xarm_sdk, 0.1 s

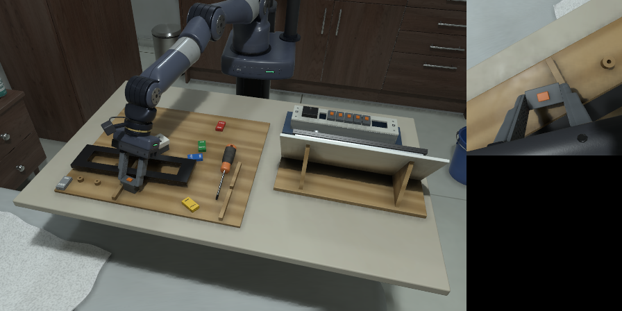R 823 -229 45, 43 -14 -89, -31 -95 0, 43. Base. Camera 1483 125 715, -76 -10 -64, -14 99 0
arm.set_servo_cartesian([823.3, -229.0, 45.4, 179.8, -27.1, -18.1])
arm.set_gripper_position(331)
base.move(0.0, 0.0, 0.0)

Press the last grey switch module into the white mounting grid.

arm.set_servo_cartesian([823.0, -228.7, 45.4, 179.7, -27.2, -18.0])
arm.set_gripper_position(256)
base.move(0.0, -0.1, 0.0)
